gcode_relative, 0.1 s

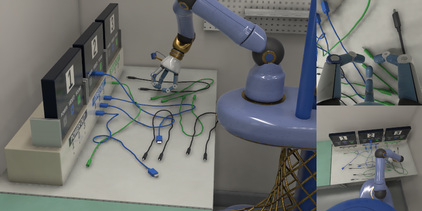R 470 -187 839, 42 35 -84, -64 -54 -54, 24, tips 0 -20 132, 17 10 132, -17 10 132. Base. Camera 262 1689 1645, 10 -90 -42, -99 -11 1

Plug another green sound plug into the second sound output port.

G91 G1 X3.1 Y4.0 Z-4.1 A0.1 B0.3 C-3.1 S23.6
